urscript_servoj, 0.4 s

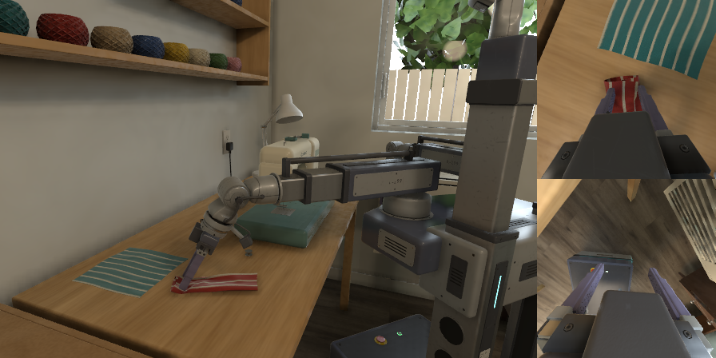R joints 0 2 8 0 -90 0, 460 -172 -12, 0 0 -100, 0 -100 0, 80. L joints 90 82 45 10 -63 -21, 87 805 16, 15 45 -88, 94 -33 -1, 41. Torso joints 486. Camera -635 917 436, 89 -39 -24, -40 -92 2
servoj([0.0037, 0.002, 0.008, -0.0006, -1.5714, -0.0036]) # right
rq_move(0) # right
servoj([1.5681, 0.082, 0.045, 0.1684, -1.1026, -0.3727]) # left
rq_move(125) # left
set_torso([0.486])

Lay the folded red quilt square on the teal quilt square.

servoj([0.0026, 0.002, 0.008, -0.0011, -1.5715, -0.0025]) # right
servoj([1.5703, 0.084, 0.047, 0.1778, -1.1090, -0.3744]) # left
rq_move(157) # left
